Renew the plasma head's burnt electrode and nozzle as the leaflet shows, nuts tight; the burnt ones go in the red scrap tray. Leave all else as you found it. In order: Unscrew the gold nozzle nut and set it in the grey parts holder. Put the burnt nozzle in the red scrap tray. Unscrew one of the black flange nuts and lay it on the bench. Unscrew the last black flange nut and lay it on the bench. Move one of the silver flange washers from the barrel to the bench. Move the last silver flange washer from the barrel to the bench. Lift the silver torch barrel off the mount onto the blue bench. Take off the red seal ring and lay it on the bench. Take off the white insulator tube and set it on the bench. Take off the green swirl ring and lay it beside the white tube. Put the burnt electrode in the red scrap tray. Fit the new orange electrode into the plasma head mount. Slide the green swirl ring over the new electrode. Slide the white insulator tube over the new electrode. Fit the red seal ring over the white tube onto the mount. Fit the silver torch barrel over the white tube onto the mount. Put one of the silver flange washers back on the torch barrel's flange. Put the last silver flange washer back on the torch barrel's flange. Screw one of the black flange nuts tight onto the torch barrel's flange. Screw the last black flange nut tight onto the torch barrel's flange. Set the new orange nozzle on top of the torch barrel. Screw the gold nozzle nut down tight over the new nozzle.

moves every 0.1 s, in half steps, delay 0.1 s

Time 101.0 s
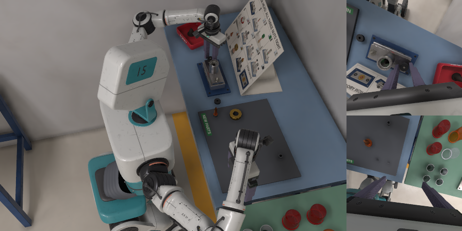C554 R547820403500600500532500405128e524783338 L531846575500600500438500578035e458795583

L500500500500572500500
L500500500500538500464
hold
hold
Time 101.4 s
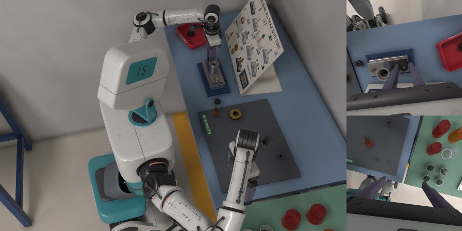C554 R547820403500600500532500405128e524783338 L531846575500600499479501598034e458795583

hold
L500500500500492500500
L500500500500454500500
L500500500502412501500
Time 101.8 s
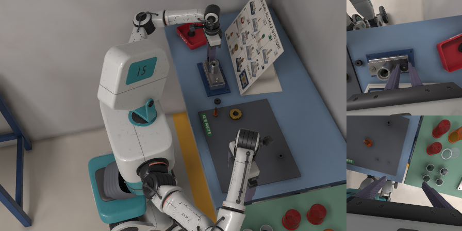C554 R547820403500600500532500405128e524783338 L531846575500600499472500596027e458795583

L500500500502394501500e498494499
L500500500500392500500
L500500500500390500500
L500500500500390500500e498492499
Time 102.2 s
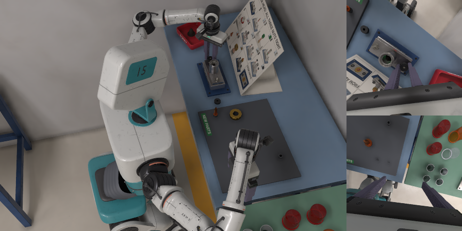C554 R547820403500600500532500405128e524783338 L531846575500600500412500548027e458794583

L500500500500390500500
L500500500502390501500
L500500500502390501500
L502500501500390500500
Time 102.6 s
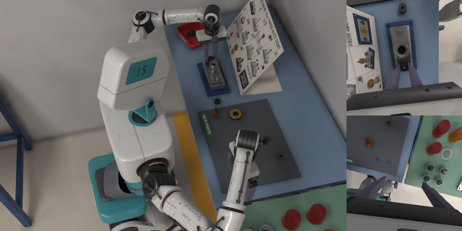C554 R547820403500600500532500405128e524783338 L531846575500600500406500467027e457793583

L502500501500390500500e498492499
L502500501500390500500
L502500501500390500500
L502500501500390500500
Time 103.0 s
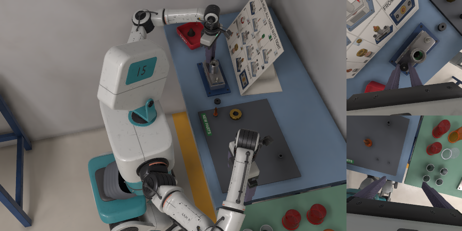C554 R547820403500600500532500405128e524783338 L531846575500600500461500408027e457792583

L502500501500390500500e500490497
L502500501500390500500
L502500501500390500500
L502500501500390500500
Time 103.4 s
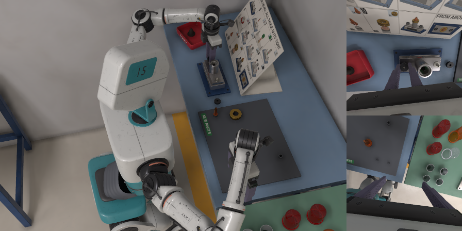C554 R547820403500600500532500405128e524783338 L531846575500600500542500409027e457791582

L502500501500390500500
L502500501500390500500e498492499
L502500501500390500500
L502500501500390500500
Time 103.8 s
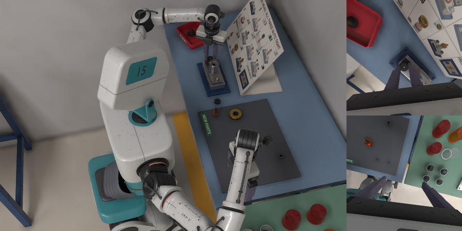C554 R547820403500600500532500405128e524783338 L531846575500600500595500470027e457790582

L502500501500390500500
L502500501500390500500e497490497
L502500501500390500500
L502500501500396500500
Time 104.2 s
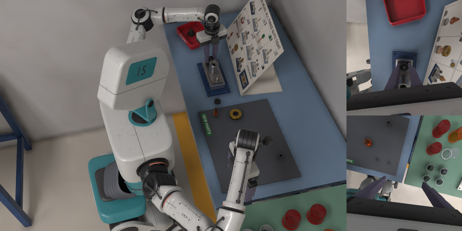C554 R547820403500600500532500405128e524783338 L531846575500600499586500550027e457789582

L502500501502428501500
L502500501502462501510
L502500501500484500508
hold
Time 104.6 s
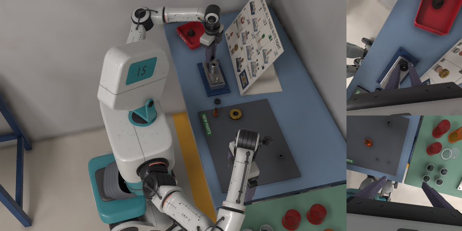C554 R547820403500600500532500405128e524783338 L531846575500600500555500584027e457788582

hold
hold
hold
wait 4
L497500500
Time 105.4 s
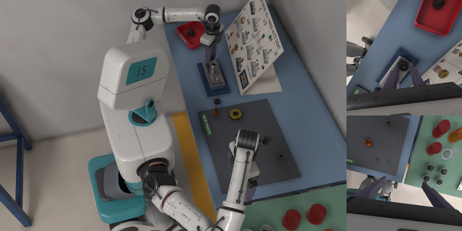C554 R547820403500600500532500405128e524783338 L531846575500600500554500584035e457788582

hold
hold
hold
L500500500500546500500
